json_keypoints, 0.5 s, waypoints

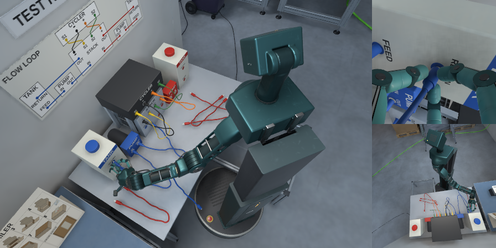R 252 587 972, 87 39 -30, 38 -16 91, 16, tips 0 -17 151, 12 7 148, -16 9 150. Base. Camera -275 332 2055, 49 -13 -86, -36 -93 -6
{"arm": {"points": [147.1, 539.9, 1008.1, 244.6, 589.9, 955.8, 258.5, 583.9, 988.9], "thumb": [0.0, -17.3, 150.5], "index": [12.1, 7.0, 148.1], "middle": [-15.9, 9.2, 150.1]}, "base": [0.0, 0.0, 0.000]}

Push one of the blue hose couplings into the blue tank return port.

{"arm": {"points": [148.1, 537.4, 1007.2, 246.3, 586.6, 956.3, 258.8, 581.5, 985.8], "thumb": [0.0, -16.4, 150.4], "index": [11.9, 7.0, 148.1], "middle": [-11.3, 6.3, 148.7]}, "base": [0.1, 0.0, -0.001]}
